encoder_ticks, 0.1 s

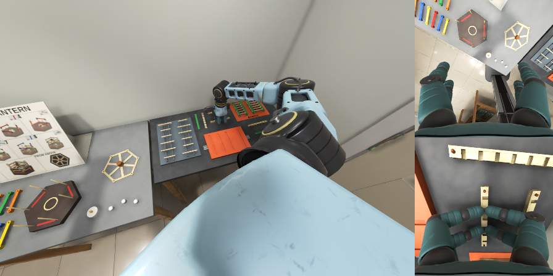R joints 28 71 -50 80 76 -67 35, 420 -488 799, 0 0 -100, 87 -49 0, 0, tips 19 -7 109, 19 9 110, -19 9 110, -19 -8 109. L joints 98 40 -70 76 -90 115 -53, 533 249 1180, 0 0 -100, 0 -100 0, 112, tips 19 66 131, 19 -66 131, -19 -66 131, -19 66 131. Torso joints 743. Base. Head -47 57. Camera 101 -52 1431, 38 -40 -84, -73 -69 0
2369,2853,1478,2959,2912,1281,2443,0,19,-7,109,19,9,110,-19,9,110,-19,-8,109,3159,2503,1250,2911,1022,3361,1444,112,19,66,131,19,-66,131,-19,-66,131,-19,66,131,743,0,0,2048,1517,2691

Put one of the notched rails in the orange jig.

2370,2856,1478,2963,2913,1278,2445,0,19,-7,107,19,6,106,-19,6,106,-19,-7,106,3159,2503,1250,2911,1022,3361,1444,112,19,66,131,19,-66,131,-19,-66,131,-19,66,131,743,0,0,2048,1518,2691
